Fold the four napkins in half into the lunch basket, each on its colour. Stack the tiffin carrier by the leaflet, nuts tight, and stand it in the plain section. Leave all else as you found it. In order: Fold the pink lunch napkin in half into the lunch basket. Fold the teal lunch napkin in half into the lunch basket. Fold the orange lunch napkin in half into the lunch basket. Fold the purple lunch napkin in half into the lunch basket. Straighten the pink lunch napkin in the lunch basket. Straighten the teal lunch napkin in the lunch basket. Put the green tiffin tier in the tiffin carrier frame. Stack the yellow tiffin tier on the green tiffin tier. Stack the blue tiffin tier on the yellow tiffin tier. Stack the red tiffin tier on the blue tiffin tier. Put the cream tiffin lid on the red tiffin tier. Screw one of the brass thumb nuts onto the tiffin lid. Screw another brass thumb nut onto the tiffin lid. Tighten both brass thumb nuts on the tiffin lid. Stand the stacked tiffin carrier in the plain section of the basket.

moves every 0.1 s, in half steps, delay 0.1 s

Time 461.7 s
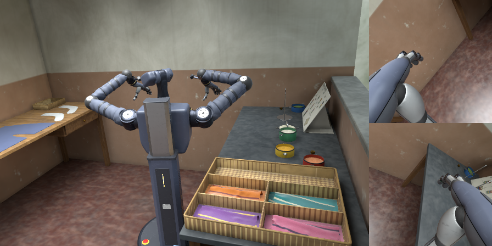C520 R533644764500600499559501581096t515464606i521629607m504630608r487631604l470624584e582606694 L410638782500600499438500422096t515536607i521370607m504369608r487369604l469375583e337623719

B572500501
B571500501
B569500501
B566500500
B563500500
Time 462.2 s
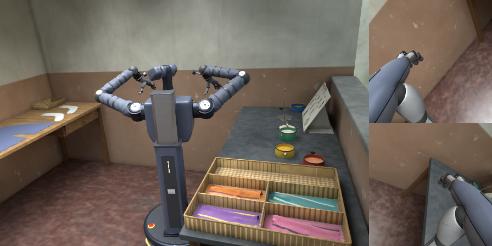C520 R538644803500600499559501581096t515464606i521629607m504630608r487631604l470624584e587606733 L415638820500600499438500421096t515536607i521370607m504369608r487369604l469375583e342623757

L500498497 B559500501
B554500501
B549500501
B543500500
B537500500
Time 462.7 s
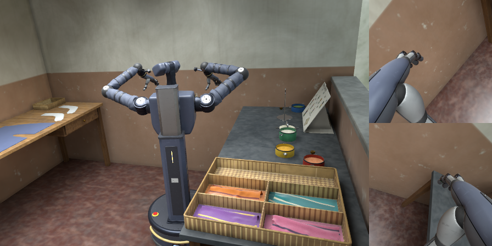C520 R542644834500600499559501581096t515464606i521629607m504630608r487631604l470624584e591606763 L418638851500600499438499421096t515536607i521370607m504369608r487369604l469375583e345623787

B531500500
B524500501
B517500500
B510500500
hold
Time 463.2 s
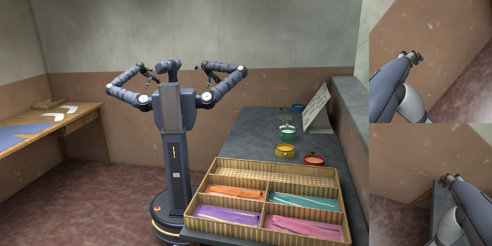C520 R544644849500600499559501581096t515464606i521629607m504630608r487631604l470624584e593605779 L420639866500600499438499421096t515536607i521370607m504369608r487369604l469375583e347623802

hold
hold
B501500498
B503500492
B506500484
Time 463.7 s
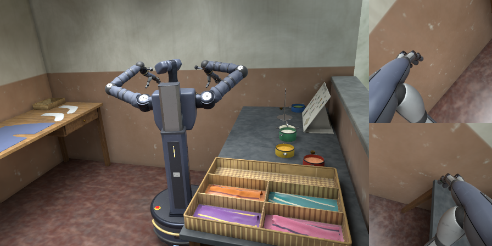C520 R544644849500600499559501581096t515464606i521629607m504630608r487631604l470624584e593605780 L420638867500600500438500421096t515536607i521370607m504369608r487369604l469375583e348623804

B509500476
R503500500 B512500470
L503500502 B514500463
B517499456
B519499450
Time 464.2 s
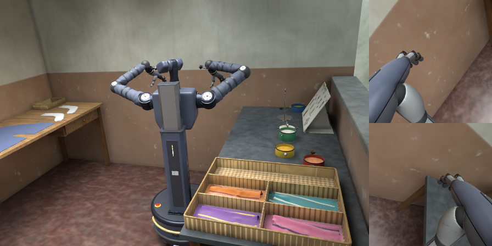C520 R555644847500600499566501575096t515464606i521629607m504630608r487631604l470624584e597606773 L434638876500600500431500427096t515536607i521370607m504369608r487369604l469375583e355622820

R503502500 B521499445
L503500500 B523499440
R501500498 B525498434
R503500500 L503500500 B527498429
B529498426
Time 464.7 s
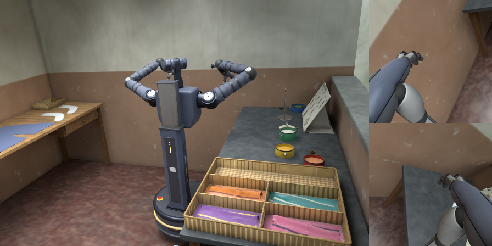C520 R580644837500600499581501559096t515464606i521629607m504630608r487631604l470624584e605606756 L467638892500600499417500444096t515536607i521370607m504369608r487369604l469375583e379622854

B530498424
B531498420
B531498418
B532497416
B532497415
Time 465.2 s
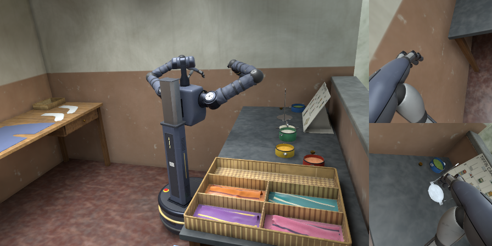C520 R609644817499600499594501533096t515464606i521629607m504630608r487631604l470624584e609606731 L517638901500600499405500470096t515536607i521370607m504369608r487369604l469375583e421622890

B533497416
R500500497 B532497418
B532497419
B531497421
B530497423
